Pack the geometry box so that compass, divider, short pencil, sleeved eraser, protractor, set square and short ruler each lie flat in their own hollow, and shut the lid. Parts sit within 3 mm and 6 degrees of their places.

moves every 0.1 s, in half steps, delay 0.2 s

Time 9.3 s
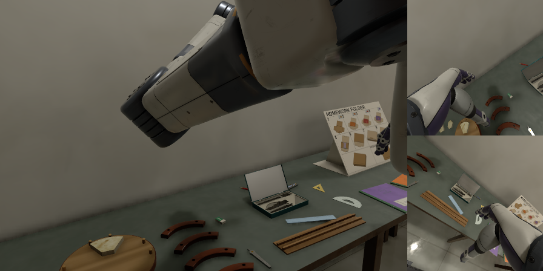C515 R621565436500600500449500586096t515488623i521606624m504606625r487607622l472604602e691542361 L504529457500600500551500414096t515512623i521394624m504394625r487393622l472396602e482517369

hold
B500499504
B500495515
B500490529
B500486543
B499482555
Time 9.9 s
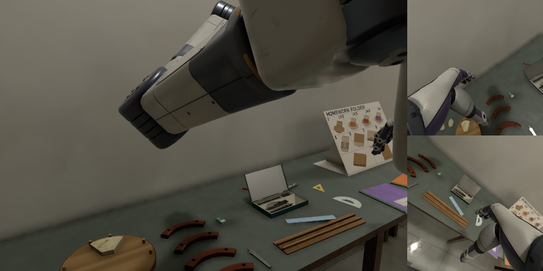C515 R618565437500600500447500585096t515488623i521606624m504606625r487607622l472604602e691542363 L501529455500600500553500415096t515512623i521394624m504394625r487393622l472396602e482517367

B498479564
B498477571
B496476574
B494476574
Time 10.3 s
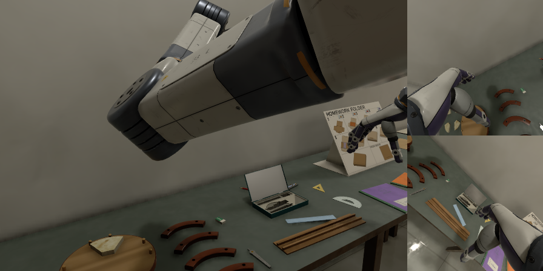C515 R605565445500600500433500574096t515488623i521606624m504606625r487607622l472604602e689542382 L486529443500600500567500426096t515512623i521394624m504394625r487393622l472396602e482517354

B494478570
B493480566
B493483556
B494487545
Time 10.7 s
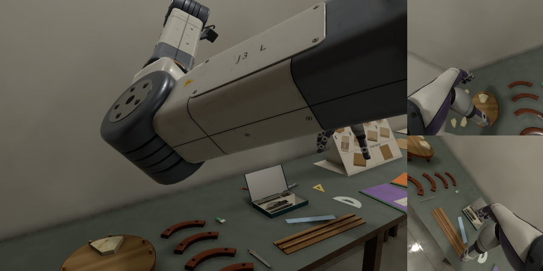C515 R587565449500600500419500558096t515488623i521606624m504606625r487607622l472604602e682542407 L471529422500600500581500442096t515512623i521394624m504394625r487393622l472396602e487517334

B496492531
B498496517
hold
hold
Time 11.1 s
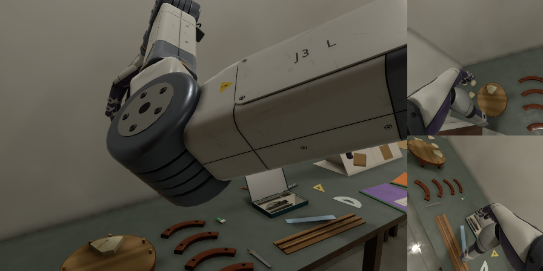C515 R577565449500600500412500548096t515488623i521606624m504606625r487607622l472604602e676542421 L466529408500600500588500452096t515512623i521394624m504394625r487393622l472396602e492517321

hold
hold
hold
R500506500e500506500 L500506500e500506500
R500518500e500518500 L500518500e500518500
